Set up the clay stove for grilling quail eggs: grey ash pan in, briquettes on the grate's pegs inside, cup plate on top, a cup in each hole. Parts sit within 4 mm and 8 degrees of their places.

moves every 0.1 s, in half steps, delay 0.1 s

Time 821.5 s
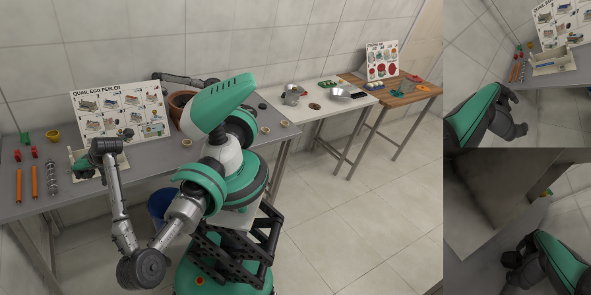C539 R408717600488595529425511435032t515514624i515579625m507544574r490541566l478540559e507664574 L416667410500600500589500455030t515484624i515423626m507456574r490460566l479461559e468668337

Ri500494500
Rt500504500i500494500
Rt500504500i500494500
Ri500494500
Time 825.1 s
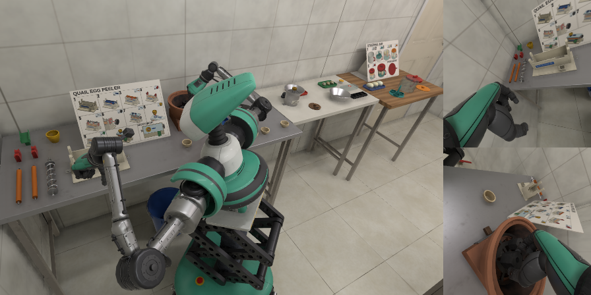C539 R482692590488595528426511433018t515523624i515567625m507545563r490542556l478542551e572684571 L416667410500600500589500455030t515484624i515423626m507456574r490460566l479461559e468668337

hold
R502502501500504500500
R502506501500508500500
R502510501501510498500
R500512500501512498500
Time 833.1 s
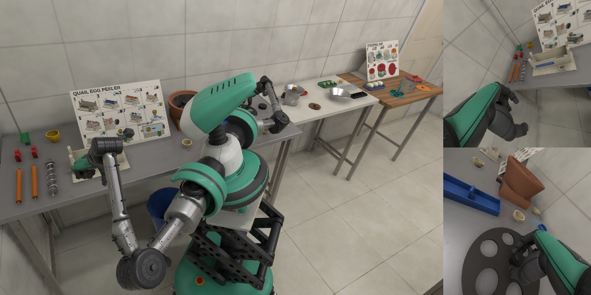C539 R555720625492600499400492495021t515527625i524563625m506563625r490540566l479539560e593691551 L416667410500600500589500455030t515484624i515423626m507456574r490460566l479461559e468668337

Rt500505500i500495500m500495500
Rt500505500i500495500m500495500
Rt500505500
Rt500505500
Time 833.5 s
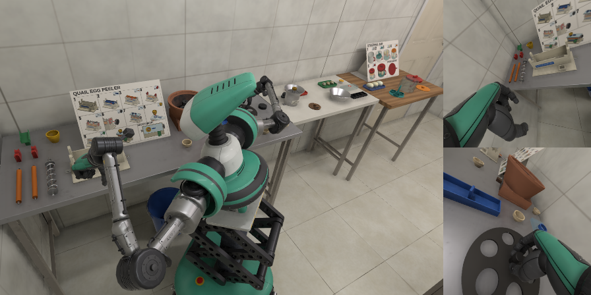C539 R555720625492600499400492495010t515533625i524558626m506557625r490540566l479539560e593691551 L416667410500600500589500455030t515484624i515423626m507456574r490460566l479461559e468668337

Rt500505498i499497499m500499499l500500499
Rt501510497i499495498m500496498r500500497l500500498
Rt501511496i499493498m500495498l501500497
Rt501512496i499493498r500500497
R500496500t501513495i498493497m499496498r500500497l501501497
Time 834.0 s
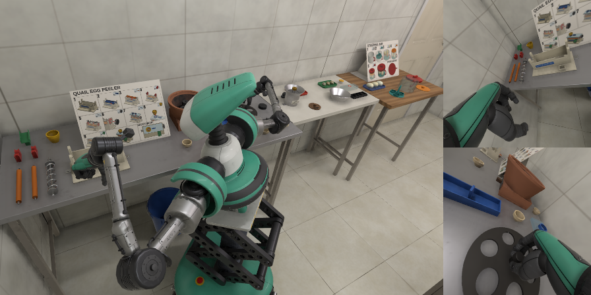C539 R555720625492600499400492495006t515535624i524557626m507555625r491540563l479539557e593691551 L416667410500600500589500455030t515484624i515423626m507456574r490460566l479461559e468668337

R500482500t501511496
R497464501t501512496r500500497l500500498
R496444500502500501500i499494498m500497498r500500497l500500498
R494432494t501511496i499492497m500496497l500500498e494490511
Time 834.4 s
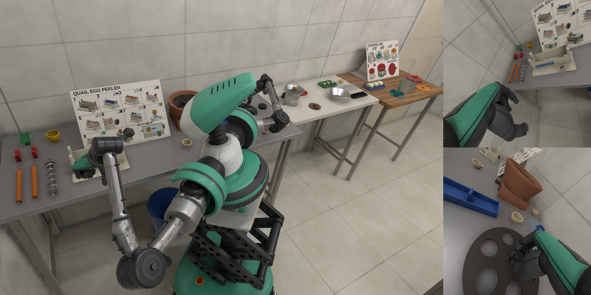C539 R555714626492600500400492495002t515538623i524556625m505554624r491540559l479539554e593689552 L416667411500600500589500455030t515484624i515423626m507456574r490460566l479461559e468668337

R490422493t502513495m500495497r499501498l500501498
R485420494i498491496
R476422490r500501499l500501499
R470424484500502500500r500501499l500501499e498472508
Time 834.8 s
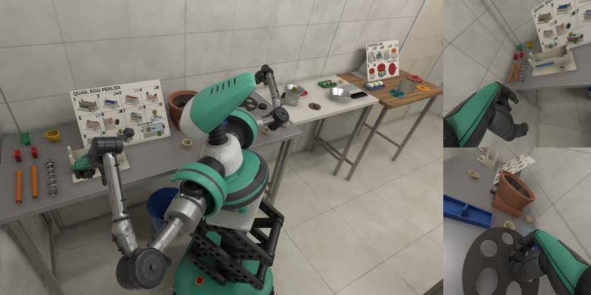C539 R552699625492600500400492495004t515537623i525557625m506554624r490541557l479540552e592685555 L416667411500600500589500455030t515484624i515423626m507456574r490460566l479461559e468668337

R454424476e502466505
R439426470500504500500
R426434465r500501499l500501499
R417440461500504500500
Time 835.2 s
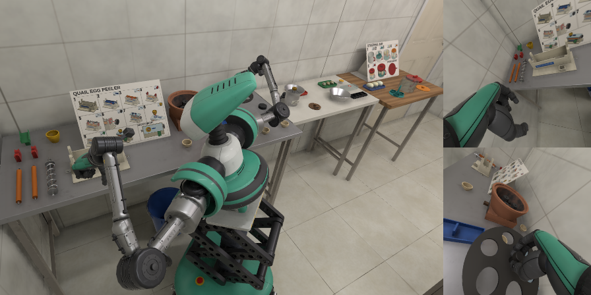C539 R539684619493600500400493497004t515536623i525557625m506554624r490542556l478542551e591680556 L416667411500600500589500455030t515484624i515423626m507456574r490460566l479461559e468667337

R412446458500504500500
R411452455499504502500
R408460456499504502500
R404468456499504502500
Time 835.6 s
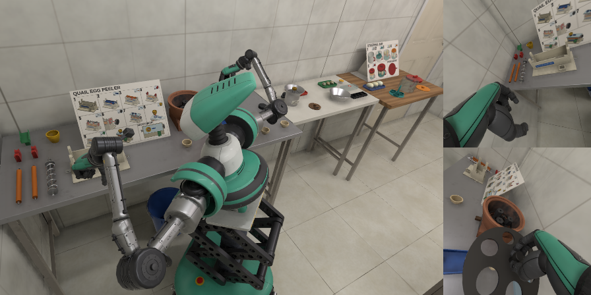C539 R520675610493600500400493500004t515536623i525557625m506554624r490542556l478542551e588677560 L416667411500600500589500455030t515484624i515423626m507456574r490460566l479461559e468667337

R402476455499504502500
R403484453502504501500e471494525
R403494453502506501500
R404502456
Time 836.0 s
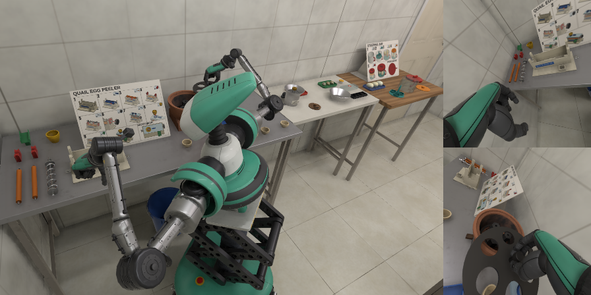C539 R498672601493600501400493503004t515536623i525557625m506554624r490542556l478542551e582675565 L416667411500600500589500455030t515484624i515423626m507456574r490460566l479461559e469667337

R404508458499504502500
R410512461499504502500
R424510464499504502500
R441508471i497489496r499501500
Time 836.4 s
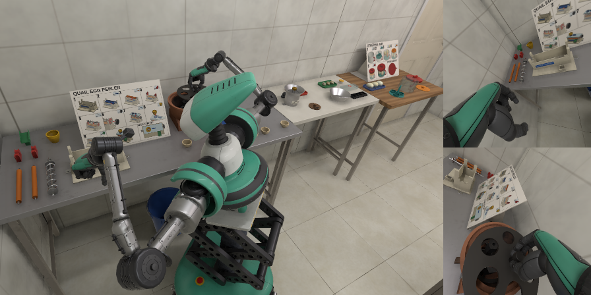C539 R479676593493600500400493506004t515536623i525557625m506554624r490542556l478542551e575672570 L415667411500600500589500455030t515484624i515423626m507456574r490460566l479461559e469667337

R465508481502502501500
R482508491502502501500
R495502497
hold
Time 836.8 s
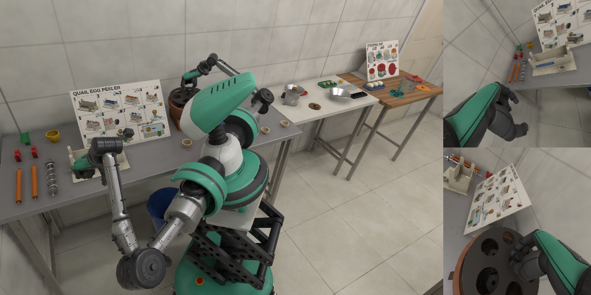C539 R473678591493600501401493507004t515536623i525557625m506554624r490543556l478542551e572671572 L416667411500600500589500455030t515484624i515423626m507456574r490460566l479461559e469667337

hold
hold
hold
R501494498
hold
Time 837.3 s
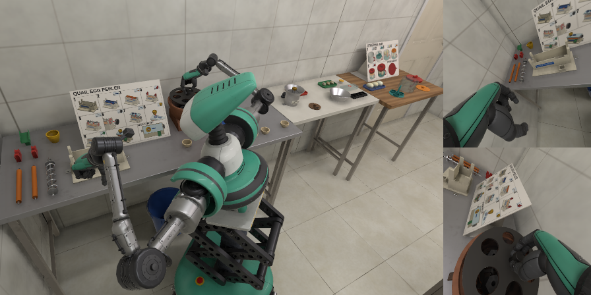C539 R473678591493600501401493507004t515536623i525557625m506554624r490543556l478542551e572671572 L416667411500600500589500455030t515484624i515423626m507456574r490460566l479461559e469667337

R502494496
hold
hold
hold
R501506503
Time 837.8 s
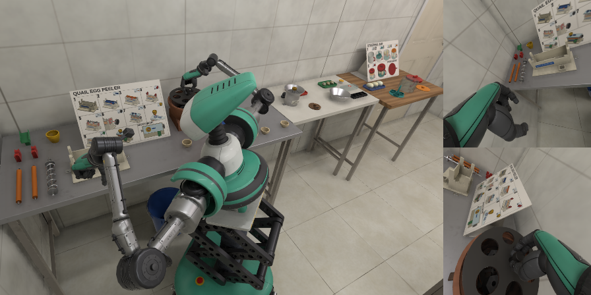C539 R473678590493600501401493507004t515536623i525557625m506554624r490543556l478542551e572671572 L416667411500600500589500455030t515484624i515423626m507456574r490460566l479461559e469667337

R502516505
R503524504
R502524501502500501500
R500520500
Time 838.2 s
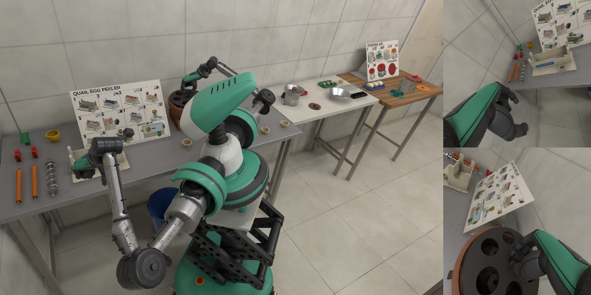C539 R473684591493600501401492507004t515536623i525557625m506554624r490543556l478542551e575672570 L416667411500600500589500455030t515484624i515423626m507456574r490460566l479461559e469667337

R503514499
R501506498
hold
R500498500
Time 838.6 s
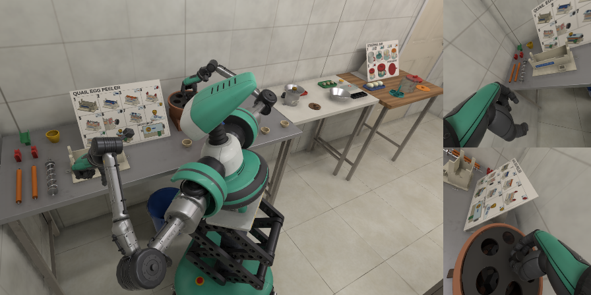C539 R473686591492600502401492507004t515536623i525557625m506554623r490543556l478542551e576672570 L416667411500600500589500455030t515484624i515423626m507456574r490460566l479461559e469667337

hold
R502500501t501510497i497491497
Rt500503499i499497499m500498499
Rt500499500i500501500m500501500
R500500500t500499500m500501500
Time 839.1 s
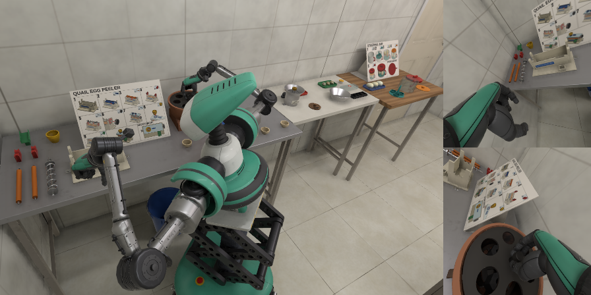C539 R473686592492600502401492507007t516535624i525559626m506554624r490543556l478542551e576672570 L416667410500600500589500455030t515484624i515423626m507456574r490460566l479461559e469667337

Rt500498500i500501500m500502500
Rt500498500i500502500m500503500
Rt500494500i500506499m500508500r500499501l500499501
Rt500489500i499512499m500516501r500500503
Rt500491501i499510500m501513502r500498506l501498505
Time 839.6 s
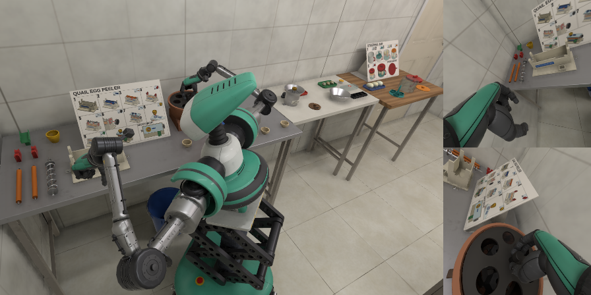C539 R473686591492600502401492507021t515529624i524566625m506564624r490542557l478541552e576672570 L416667410500600500589500455030t515484624i515423626m507456574r490460566l479461559e469667337

Rr500499503l501499503
Rt500497501r501497504l501499505
Rt500499500r501498504l500499504
R500496500l500499504
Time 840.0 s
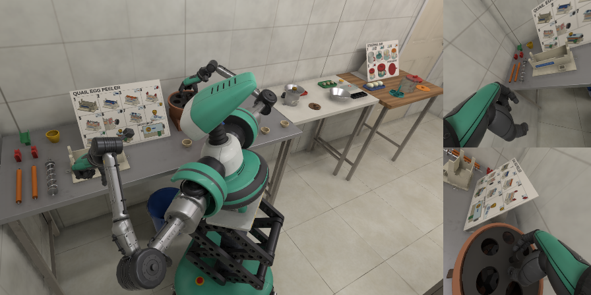C539 R473686591492600502401492507034t515523625i524572625m506571625r490539563l479539557e576672570 L416667410500600500589500455030t515484624i515423626m507456574r490460566l479461559e469667337

R500482500r500500502e490506506
R501468503r499501502
R501466512503494499500
R499472524504488497500
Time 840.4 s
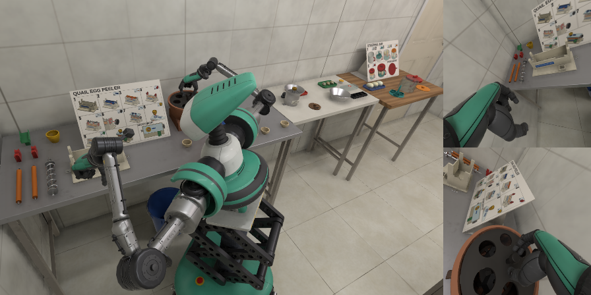C539 R473681593492600502400492506034t515523624i524572625m506571625r490540566l478539559e573672571 L416667410500600500589500455030t515484624i515423626m507456574r490460566l479461559e468667337

R496476546506478497500
R493478564511472497500
R492486575513468498500
R493494578514466499500
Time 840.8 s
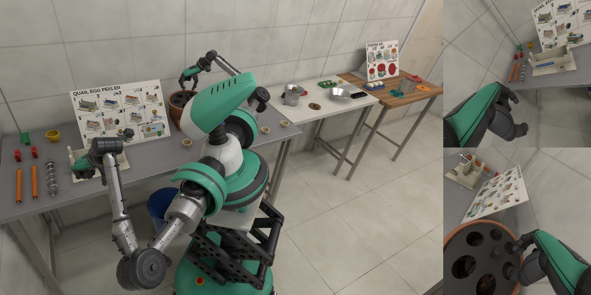C539 R472677605494600508401495486034t515523624i524572625m506571625r490540566l478539559e564670576 L416667410500600500589500455030t515484624i515423626m507456574r490460566l479461559e469667337

R494508580514464499500
R495520579514464499500
R495540579515466501500
R496558575515468501500
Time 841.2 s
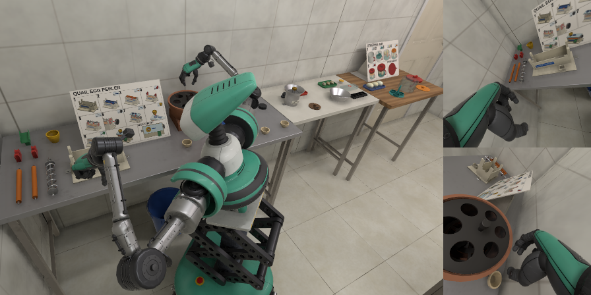C539 R471681623491598515408498460034t515523624i524572625m506571625r490540566l478539559e553669579 L416667410500600501589500455030t515484624i515423626m507456574r490460566l479461559e469667337

R499576561512474502500
R501590541509480500500
R499590522506488501500
R499580511504494502500
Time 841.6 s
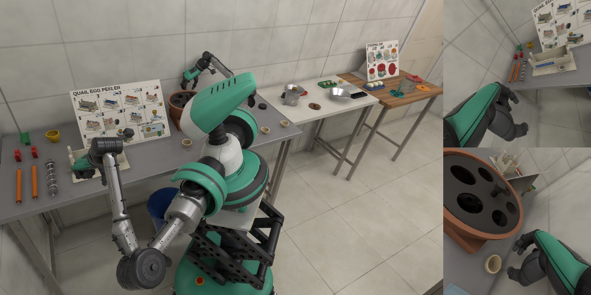C539 R471699632488597520416500446034t515523624i524572625m506571625r490540566l478539559e550671580 L416667410500600500589500455030t515484624i515423626m507456574r490460566l479461559e469667337

R500560504
R501540503
R500518500
R500504500500500500500
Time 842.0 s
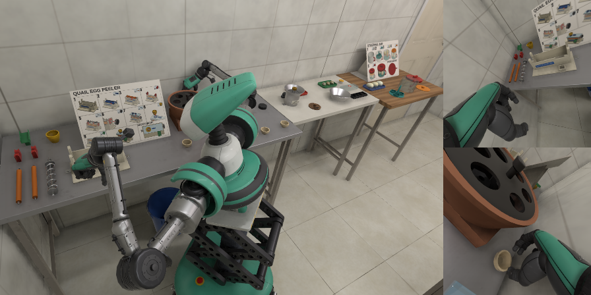C539 R471709633487597520416500446034t515523624i524572625m506571625r490540566l478539559e551672580 L416667410500600500589500455030t515484624i515423626m507456574r490460566l479461559e468667337

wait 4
Rt500499500i500501500m500500499
Rt500491501i499510502m499491494
Rt500479502i496522502m498480479
Rt500471499i495528499m499474461
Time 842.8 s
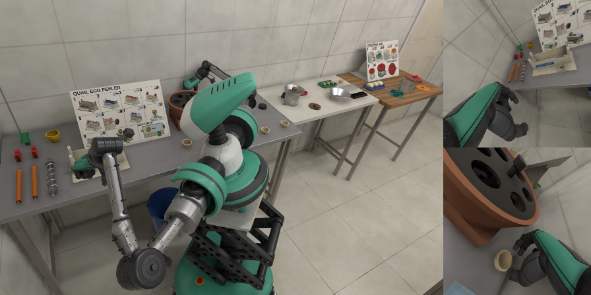C539 R471709633487597520416500446044t515513626i522583628m505560617r490540566l478539559e551672580 L416667410500600500589500455030t515484624i515423626m507456574r490460566l479461559e468667337

Rt500475497i494522496m501483458
Ri495512497m501494474
Rm501498491
Rm500500497
